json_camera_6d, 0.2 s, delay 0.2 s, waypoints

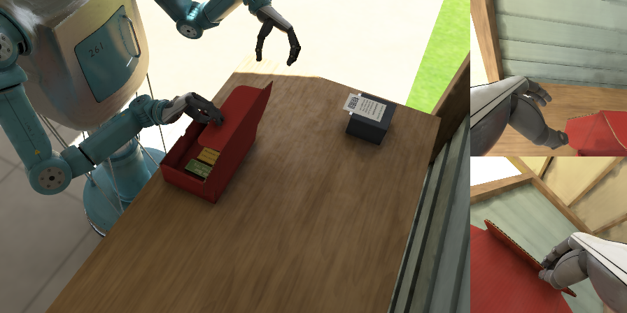R -43 -85 896, 87 49 -7, 20 -48 -86, 0, tips 16 40 123, 22 55 125, 6 57 127. L 107 -265 1006, -14 98 12, -98 -15 12, 66, tips 15 -6 124, 21 -87 125, 4 -88 125. Base. Camera 1689, 0 -58 -81
{"right": {"position": [-0.043, -0.085, 0.896], "rotation": [0.459, -0.728, 0.509, 0.197, -0.476, -0.857], "gripper": 0.000, "thumb": [0.016, 0.040, 0.123], "index": [0.022, 0.055, 0.125], "middle": [0.006, 0.057, 0.127]}, "left": {"position": [0.107, -0.265, 1.006], "rotation": [-0.133, 0.105, -0.986, -0.981, -0.152, 0.116], "gripper": 0.066, "thumb": [0.015, -0.006, 0.124], "index": [0.021, -0.087, 0.125], "middle": [0.004, -0.088, 0.125]}, "base": [0.000, 0.000, 0.000]}

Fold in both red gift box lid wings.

{"right": {"position": [-0.044, -0.089, 0.890], "rotation": [0.460, -0.723, 0.515, 0.326, -0.402, -0.856], "gripper": 0.001, "thumb": [0.016, 0.040, 0.123], "index": [0.022, 0.055, 0.125], "middle": [0.007, 0.058, 0.127]}, "left": {"position": [0.107, -0.265, 1.006], "rotation": [-0.141, 0.102, -0.985, -0.980, -0.158, 0.123], "gripper": 0.066, "thumb": [0.015, -0.006, 0.124], "index": [0.021, -0.087, 0.125], "middle": [0.004, -0.087, 0.125]}, "base": [0.000, 0.000, 0.000]}
